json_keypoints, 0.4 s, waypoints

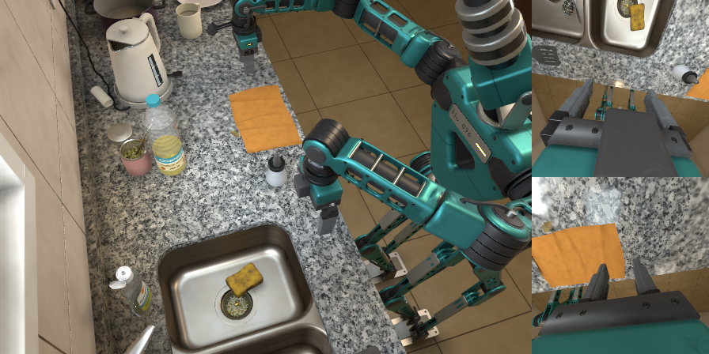R 480 -517 1012, -1 0 -100, 0 -100 0, 43. L 497 79 1136, 0 0 -100, 0 -100 0, 94. Camera 728 509 1929, -16 -55 -82, -96 29 -1
{"right": {"points": [481.2, -517.2, 1132.0, 479.4, -485.6, 1012.0, 479.6, -549.0, 1012.0]}, "left": {"points": [497.2, 79.3, 1256.1, 497.1, 22.4, 1136.1, 497.1, 136.4, 1136.1]}}

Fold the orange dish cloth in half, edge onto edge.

{"right": {"points": [474.6, -519.2, 1105.5, 473.5, -491.4, 985.8, 473.2, -544.5, 985.3]}, "left": {"points": [497.2, 79.3, 1256.1, 497.2, 22.4, 1136.1, 497.1, 136.4, 1136.2]}}
